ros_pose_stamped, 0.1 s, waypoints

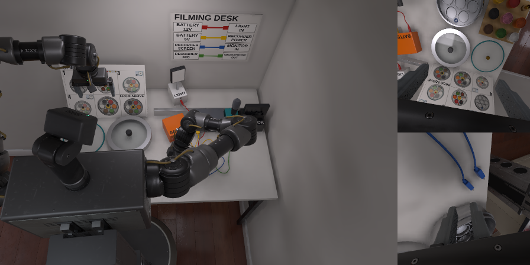R 282 -258 105, -40 36 -85, -91 -7 40, 22. L 457 10 475, 0 0 -100, 0 100 0, 110. Base. Camera -247 -240 1381, 49 -12 -87, -11 -99 8
right_pose: {position: {x: 0.2822, y: -0.2578, z: 0.1046}, orientation: {x: 0.677, y: -0.681, z: -0.278, w: 0.014}}
right_gripper: {position: 0.0216}
left_pose: {position: {x: 0.4566, y: 0.0095, z: 0.4746}, orientation: {x: 0.002, y: -1.000, z: -0.001, w: 0.000}}
left_gripper: {position: 0.1100}
base: {forward: 0.0000, left: 0.0000, turn_left: 0.000}

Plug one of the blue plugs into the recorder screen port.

right_pose: {position: {x: 0.2668, y: -0.2416, z: 0.0894}, orientation: {x: 0.715, y: -0.636, z: -0.286, w: 0.053}}
left_pose: {position: {x: 0.4573, y: 0.0090, z: 0.4739}, orientation: {x: 0.002, y: -1.000, z: -0.001, w: 0.000}}
base: {forward: 0.0002, left: 0.0000, turn_left: 0.001}
